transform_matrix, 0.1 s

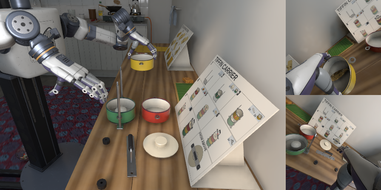R 500 -219 202, 0 0 -100, 96 29 0, 96, tips 15 -35 108, 21 127 109, 4 129 110, -13 129 106, -31 124 85. L 474 295 182, 0 0 -100, -94 -35 0, 96, tips 15 20 119, 21 -116 117, 4 -114 121, -13 -110 120, -28 -105 102. Base. Camera 867 -586 473, -35 81 -47, 91 41 1
right matrix: -0.293 0.956 -0.004 0.500 0.956 0.293 -0.004 -0.219 -0.003 -0.005 -1.000 0.202; gripper: 0.096; thumb: 0.015 -0.035 0.108; index: 0.021 0.127 0.109; middle: 0.004 0.129 0.110; ring: -0.013 0.129 0.106; little: -0.031 0.124 0.085
left matrix: 0.350 -0.937 -0.001 0.474 -0.937 -0.350 0.002 0.295 -0.002 0.000 -1.000 0.182; gripper: 0.096; thumb: 0.015 0.020 0.119; index: 0.021 -0.116 0.117; middle: 0.004 -0.114 0.121; ring: -0.013 -0.110 0.120; little: -0.028 -0.105 0.102
base: 0.000 0.000 0.000

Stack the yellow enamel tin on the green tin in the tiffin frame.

right matrix: -0.293 0.956 -0.003 0.499 0.956 0.293 -0.002 -0.220 -0.001 -0.003 -1.000 0.202
left matrix: 0.358 -0.934 -0.001 0.481 -0.934 -0.358 0.002 0.250 -0.002 0.000 -1.000 0.215; thumb: 0.013 0.011 0.122; index: 0.020 -0.110 0.120; middle: 0.005 -0.106 0.123; ring: -0.013 -0.108 0.120; little: -0.028 -0.108 0.099
